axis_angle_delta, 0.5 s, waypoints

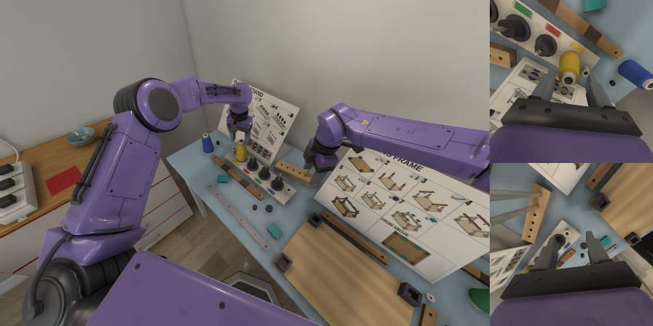R 510 -84 995, 1 -2 -100, -91 -41 0, 54. L 639 220 948, 0 0 -100, 9 100 0, 58. Base. Camera 124 25 1443, 61 21 -77, 32 -95 0

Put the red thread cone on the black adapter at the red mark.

right position: -3.8 -12.4 3.5; rotation: -0.84 -0.26 -0.48 4.4
left position: -8.6 7.2 2.9; rotation: 0.42 0.91 -0.05 0.1
base: 0.0 0.0 0.0
